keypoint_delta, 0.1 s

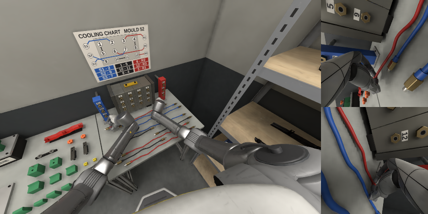R 27 704 683, 52 76 38, -56 -3 83, 0, tips 18 39 122, 19 62 123, 7 47 74, -11 44 65. L -371 680 434, -57 77 -29, 50 5 -87, 0, tips 18 -40 123, 19 -61 124, 7 -48 68, -12 -47 60. Base. Camera 710, 0 73 69, 100 0 0

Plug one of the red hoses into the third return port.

R500495500t500505498i501495498m500500497r500501497 L500500500503500496498500504t501489496i502510495m500500500r500500501 B500500500
